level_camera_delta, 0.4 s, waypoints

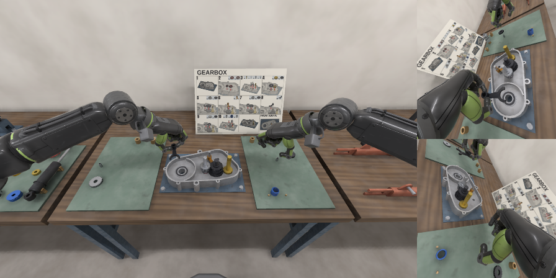R 216 423 385, 0 100 0, -77 0 64, 30, tips 15 16 107, 16 78 107, 6 43 74, -10 40 66, -21 39 59. L -116 414 394, 1 100 0, -81 1 -59, 5, tips 17 -32 107, 18 -60 108, 6 -45 63, -10 -43 56, -22 -42 51. Base. Head 0 43. Camera 541, 0 68 73, 100 0 0

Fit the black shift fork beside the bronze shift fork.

R500500500500500500501t500500500i500500500m500500500r500500500l500500500 L584508520501552500495t500496498i501507496m500500501r500500500l500500500 B500500500 E501500
